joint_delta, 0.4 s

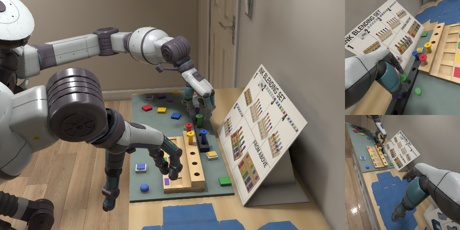R joints 88 112 -34 101 127 -74 -32, 499 -637 291, 0 0 -100, 87 50 0, 119, tips 21 -14 152, 30 130 154, 6 130 155. L joints 123 35 -80 99 79 -61 16, 797 -26 82, 2 -1 -100, -64 77 -2, 24, tips 22 -27 153, 22 -88 155, 9 -55 92. Torso joints 280. Base. Camera 443 -1235 763, 18 86 -48, 98 -22 -3

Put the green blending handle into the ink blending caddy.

R500500499500500501500500t500500500i500500500 L489502487502487518502489t500493500i501509500m500500500 B500500500
